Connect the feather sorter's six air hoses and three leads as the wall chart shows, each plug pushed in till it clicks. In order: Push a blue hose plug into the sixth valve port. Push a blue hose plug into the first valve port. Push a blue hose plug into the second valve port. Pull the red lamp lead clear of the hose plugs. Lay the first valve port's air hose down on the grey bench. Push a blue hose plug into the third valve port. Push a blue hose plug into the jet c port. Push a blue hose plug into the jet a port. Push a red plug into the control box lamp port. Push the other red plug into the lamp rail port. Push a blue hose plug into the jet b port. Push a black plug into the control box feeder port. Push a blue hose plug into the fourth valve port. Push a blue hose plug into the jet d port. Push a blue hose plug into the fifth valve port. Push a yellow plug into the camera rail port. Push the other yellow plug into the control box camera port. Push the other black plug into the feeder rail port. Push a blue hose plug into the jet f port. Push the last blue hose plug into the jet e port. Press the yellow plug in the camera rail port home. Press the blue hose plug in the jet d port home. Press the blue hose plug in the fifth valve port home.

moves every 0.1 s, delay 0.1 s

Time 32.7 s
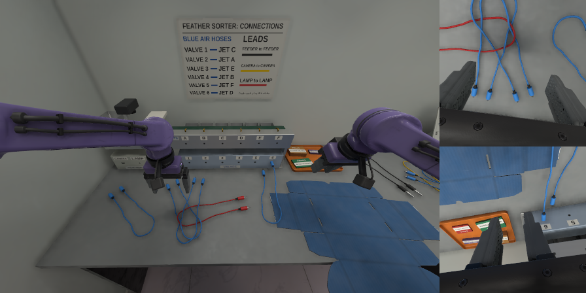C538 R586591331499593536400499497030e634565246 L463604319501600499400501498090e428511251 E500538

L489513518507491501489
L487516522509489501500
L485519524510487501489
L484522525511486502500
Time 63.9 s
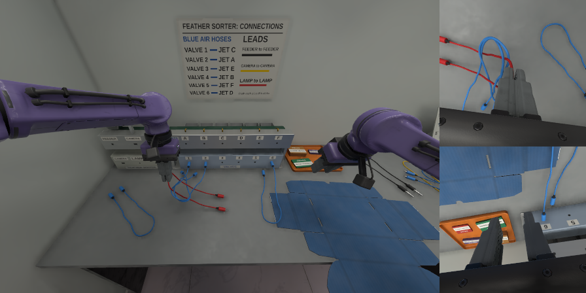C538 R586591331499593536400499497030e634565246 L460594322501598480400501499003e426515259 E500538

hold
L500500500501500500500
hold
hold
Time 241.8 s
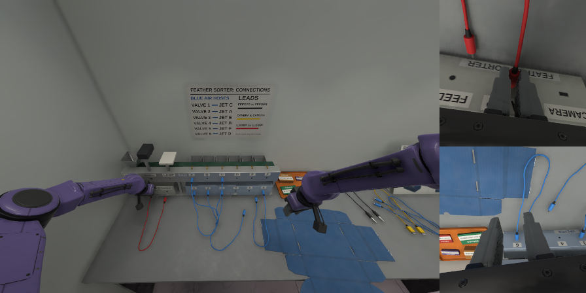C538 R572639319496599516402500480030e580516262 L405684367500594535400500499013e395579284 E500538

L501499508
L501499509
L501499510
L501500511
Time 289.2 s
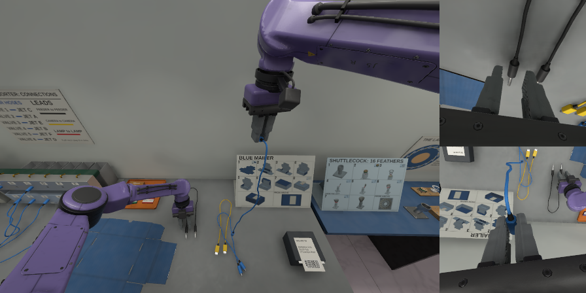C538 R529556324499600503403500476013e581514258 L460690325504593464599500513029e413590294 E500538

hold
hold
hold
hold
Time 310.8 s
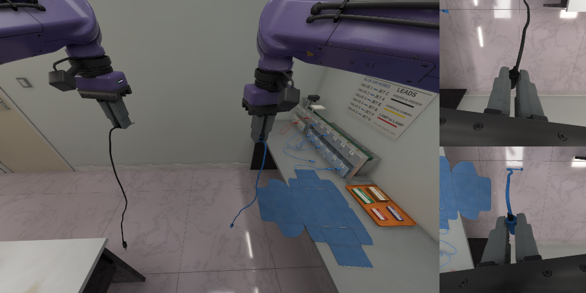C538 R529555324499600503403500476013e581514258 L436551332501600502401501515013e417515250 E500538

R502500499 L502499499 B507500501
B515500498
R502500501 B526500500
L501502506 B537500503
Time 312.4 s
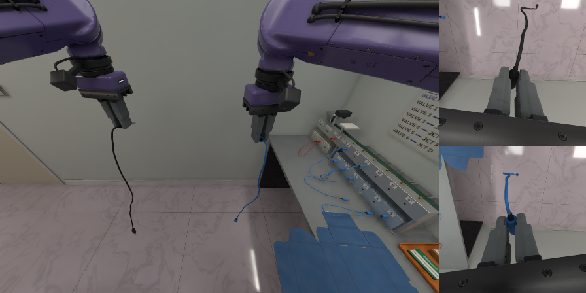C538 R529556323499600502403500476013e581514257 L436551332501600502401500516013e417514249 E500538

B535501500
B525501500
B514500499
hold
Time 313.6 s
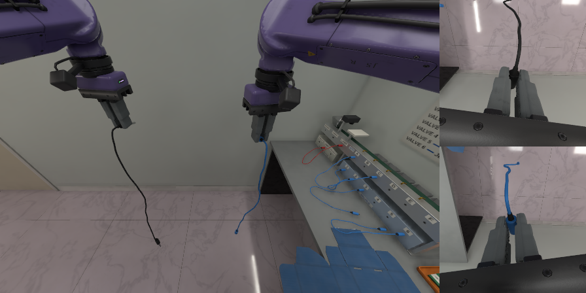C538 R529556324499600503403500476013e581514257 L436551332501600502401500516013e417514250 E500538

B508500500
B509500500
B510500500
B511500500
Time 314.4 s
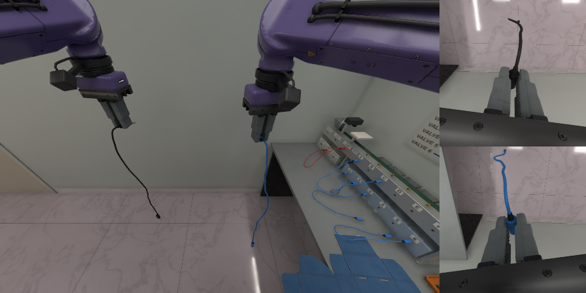C538 R529555324499600503403500476013e581514258 L436551332501600502401500516013e417515250 E500538

B511500500
B511500500
B511500500
B510500500
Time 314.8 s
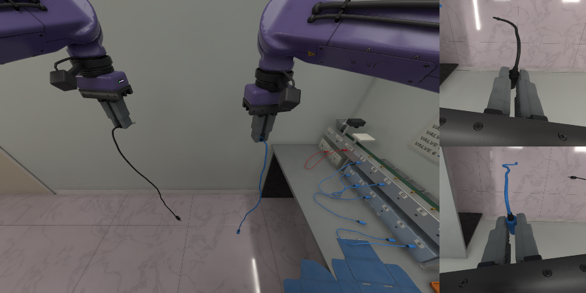C538 R529555324499600503403500476013e581514258 L436551333501600502401500516013e417515250 E500538

B510500500
B509500500
B509500500
B508500500
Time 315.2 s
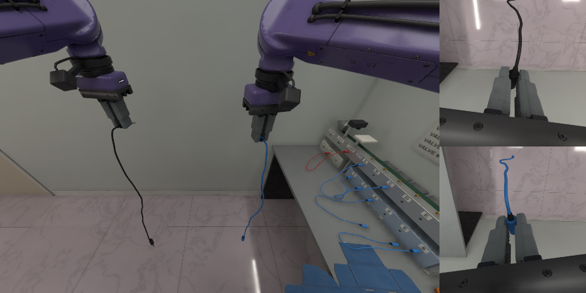C538 R529555324499600503403500476013e581514258 L436551332501600502401500516013e417515250 E500538

B508500500
B506500500
B505500500
B504500500
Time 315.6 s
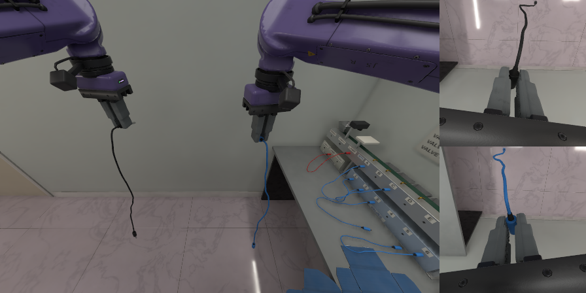C538 R529555324499600503403500476013e581514258 L436551332501600502401500516013e417514250 E500538

B504500500
hold
hold
hold
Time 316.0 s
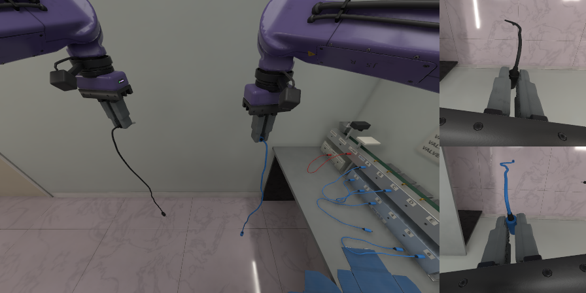C538 R529555324499600503403500476013e581514258 L436551333501600502401500516013e417515250 E500538

B501500500
hold
B501500500
B501500500
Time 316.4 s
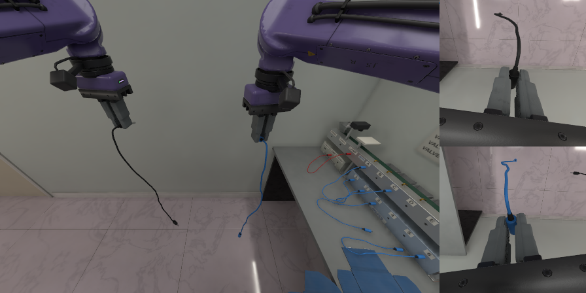C538 R529555324499600503403500476013e581514258 L436551333501600502401500516013e417515251 E500538

B502500500
B503500500
B503500500
B503500500
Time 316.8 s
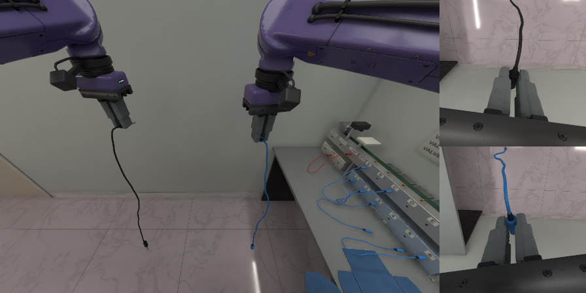C538 R529555324499600503403500476013e581514258 L436551333501600502401500516013e417515250 E500538

B503500500
B504500500
B504500500
B504500500
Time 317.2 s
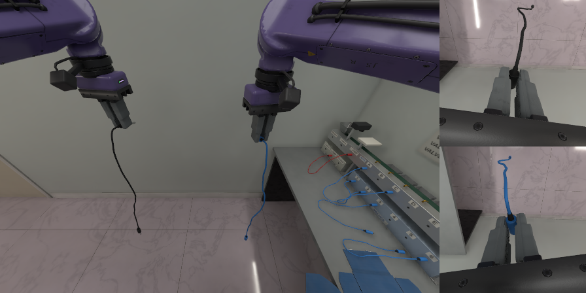C538 R529555324499600503403500476013e581514258 L436551333501600502401500516013e417515250 E500538

B504500500
B505500500
B505500500
B505500500
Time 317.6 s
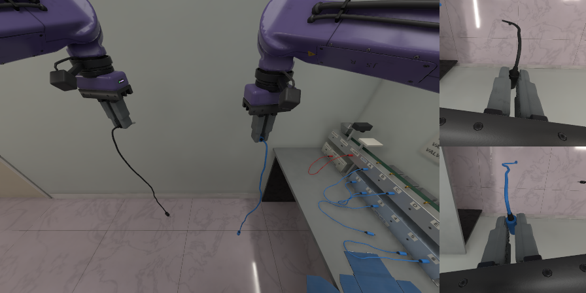C538 R529555324499600503403500476013e581514258 L436551333501600502401500516013e417515250 E500538

B505500500
B505500500
B506501500
B506501500
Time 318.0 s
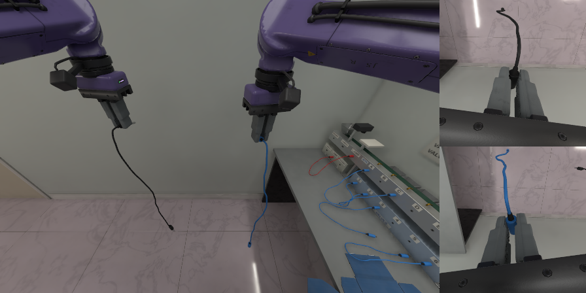C538 R529555324499600503403500476013e581514258 L436551332501600502401500516013e417515250 E500538

B506501500
B505500500
B506500500
B506500500
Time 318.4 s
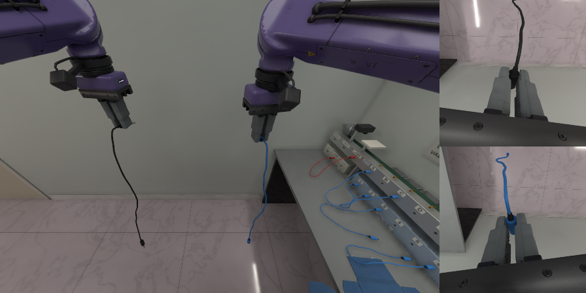C538 R529555324499600503403500476013e581514258 L436551332501600502401500516013e417514250 E500538

B506500500
B505500500
B505500500
B505500500
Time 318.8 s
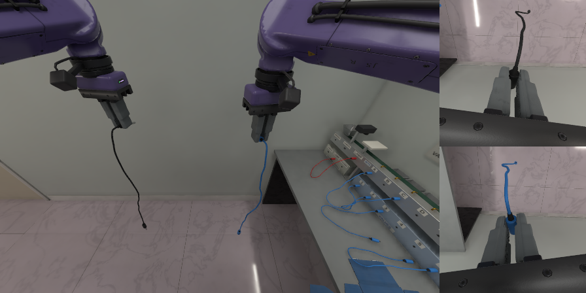C538 R529555324499600503403500476013e581514258 L436551332501600502401500516013e417514250 E500538

B506500500
B505500500
B505500500
B505500500
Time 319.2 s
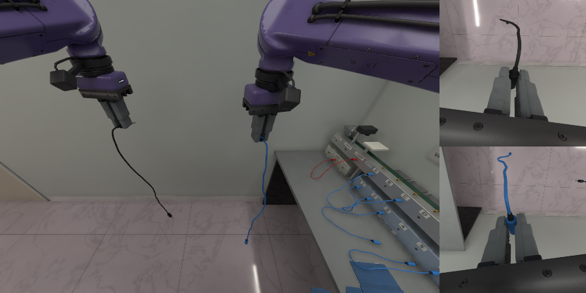C538 R529555324499600503403500476013e581514258 L436551333501600502401500516013e417515250 E500538

B505500500
B504500500
B504500500
B503500500
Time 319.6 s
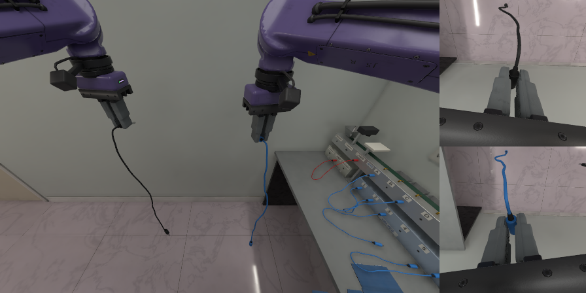C538 R529555324499600503403500476013e581514258 L436551332501600502401500516013e417514250 E500538

B503500500
B503500500
B503500500
B502500500
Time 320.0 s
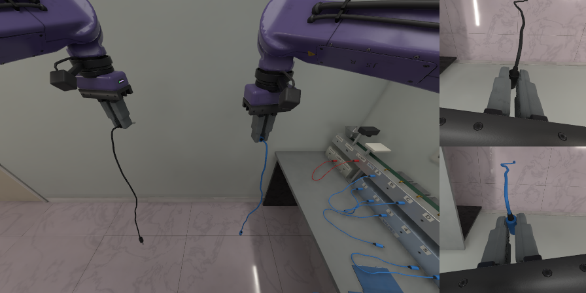C538 R529555324499600503403500476013e581514258 L436551333501600502401500516013e417515250 E500538

B502500500
hold
B501500500
hold
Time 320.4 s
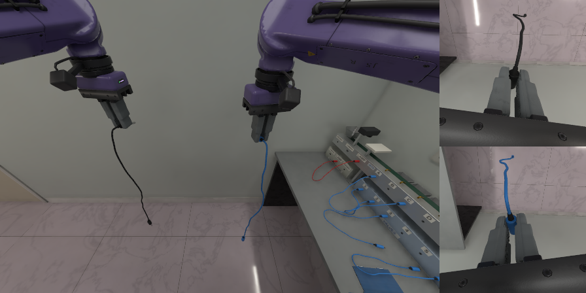C538 R529555324499600503403500476013e581514258 L436551332501600502401500516013e417515250 E500538

hold
B504500500
B514500500
B528500500
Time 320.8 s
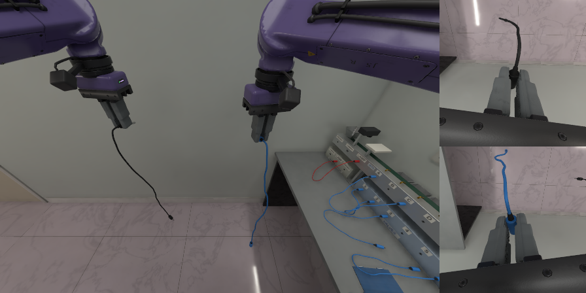C538 R529555324499600503403500476013e581514258 L436551333501600502401500516013e417515251 E500538

B541500500
B551500499
B559500499
B564500499
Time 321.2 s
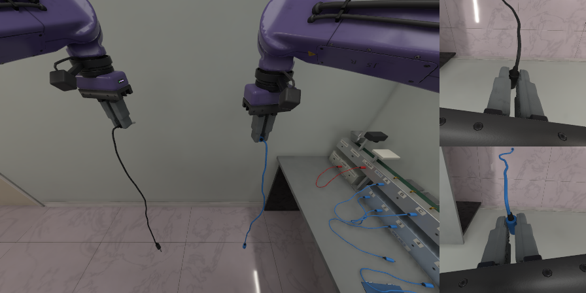C538 R529555324499600503403500476013e581514259 L436551333501600502401500516013e417515251 E500538

B565500500
B563500500
B557500500
B549500500
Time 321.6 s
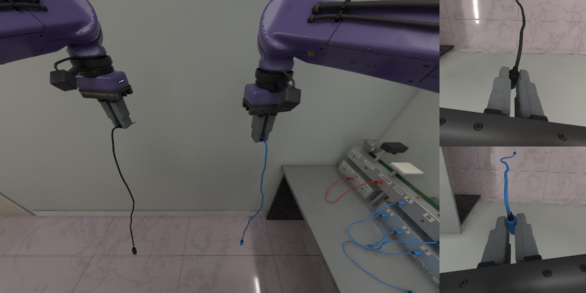C538 R529556324499600503403500476013e581514257 L436551332501600502401500516013e417514250 E500538

B538500500
B525500500
hold
B503500497
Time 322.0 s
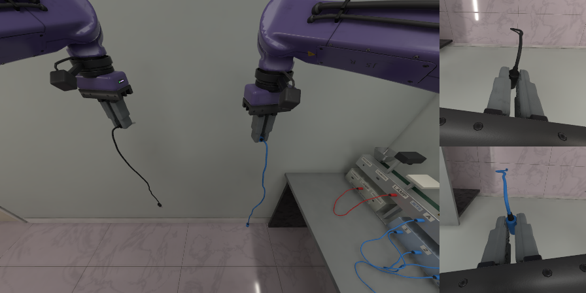C538 R529556323499600502403500476013e581514256 L436551332501600501401500516013e417514248 E500538

B503500491
B507500484
B511500476
R502503507 L502503507 B514500469
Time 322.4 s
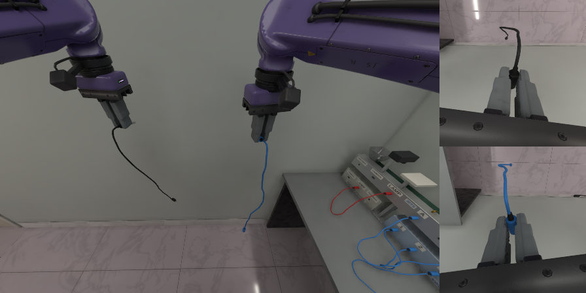C538 R529555324499600503403500476013e581514260 L436550333501600503401500516013e417515252 E500538

B517500462
R502500500 L502500501 B520500456
B523499450
B525499443
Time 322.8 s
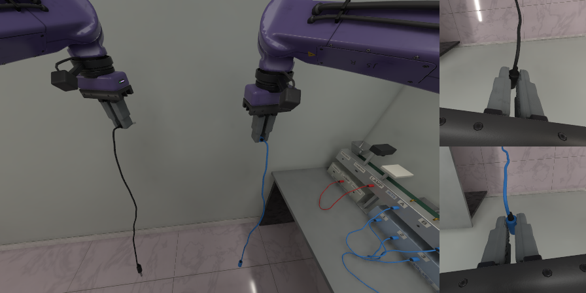C538 R529556324499600503403500476013e581514257 L437551333501600502401501516013e417514250 E500538

L502500501 B527499438
R502501502 B530498434
B533498428
B535498424
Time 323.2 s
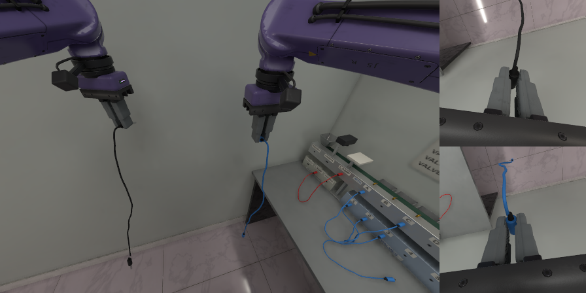C538 R529555324499600503403500476013e582514258 L437551333501600502401500516013e417515251 E500538

B536497421
R501500499500501500500 B537497417
L502499500 B538497415
R501500500 B539497414
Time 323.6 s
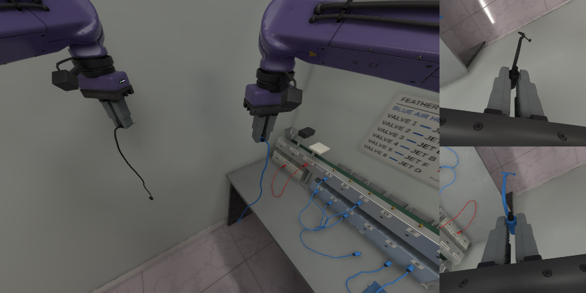C538 R529555323499600503403500476013e582514258 L437551333501600502401500516013e417515251 E500538

B540496412
B541496411
B541496412
B540496413
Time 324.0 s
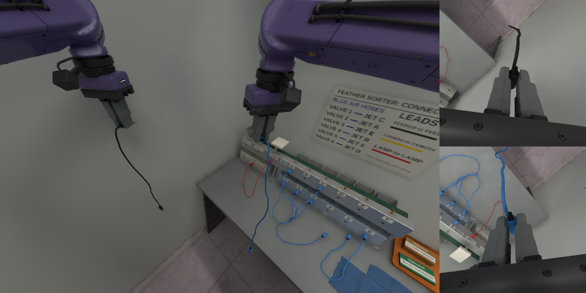C538 R529556324499600503403500477013e582514258 L437551333501600502401501516013e418514251 E500538

B540496413
B540496415
B539497418
B537497420
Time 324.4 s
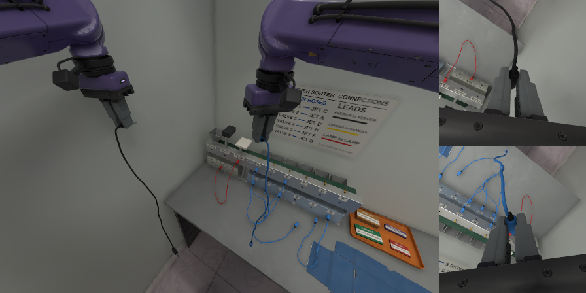C538 R529556324499600503403500477013e581514258 L437551333501600502401500516013e417515251 E500538

B536497422
B535497424
L501499498 B533497429
B530497434
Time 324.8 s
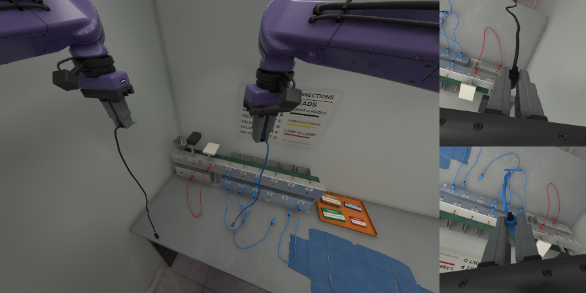C538 R529556323499600503403500477013e581514257 L437551333501600502401500516013e417514251 E500538

B528498440
L499499498 B526498446
B523498450
B520498455
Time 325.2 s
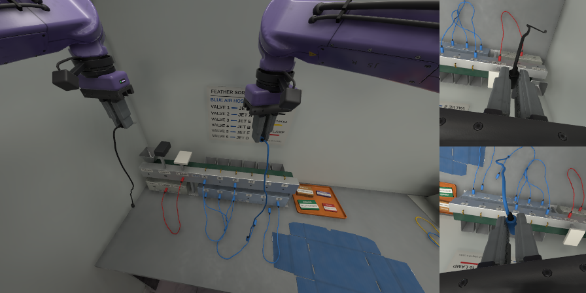C538 R529556323499600503403500477013e581514257 L437551333501600502401500516013e417514250 E500538

B518498462
L500499498 B515499468
R499499499 B512499474
R498499499500499500500 B508499480
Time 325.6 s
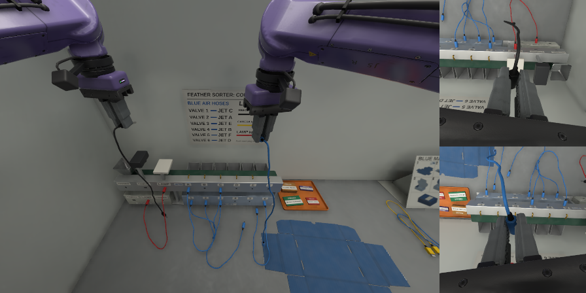C538 R529556323499600503403500477013e581514257 L437551333501600502401500516013e417514250 E500538

R498499498 B505499487
L498500497
R499499498
L499499498
